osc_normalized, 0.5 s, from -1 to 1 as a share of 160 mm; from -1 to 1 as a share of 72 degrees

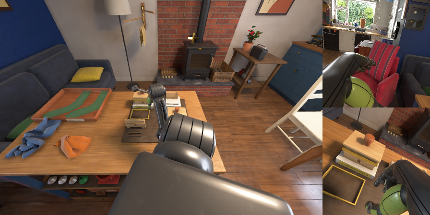R 292 -572 150, 22 5 -97, 27 -96 1, 19, tips 15 23 124, 15 71 125, 6 44 74, -10 40 66, -21 39 60. L 489 221 338, 71 -42 -56, -67 -64 -37, 96, tips 15 12 123, 21 -106 124, 4 -106 125, -13 -107 122, -28 -104 102. Base. Head -71 43. Camera 48 -79 642, 23 -69 -68, -95 -32 0

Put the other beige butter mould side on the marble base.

[0.145, 0.442, -0.074, 0.059, -0.178, 0.002, 0.59, 0.000, 0.000, 0.000, 0.000, 0.000, 0.000, 0.000, 0.000, 0.000, 0.000, 0.000, 0.000, 0.000, 0.000, 0.000, -0.003, 0.006, 0.000, 0.000, 0.000, 0.000, -1.00, 0.000, 0.000, 0.000, 0.000, 0.000, 0.000, 0.000, 0.000, 0.000, 0.000, 0.000, 0.000, 0.000, 0.000, 0.000, 0.000, 0.000, 0.000, 0.000, 0.000]
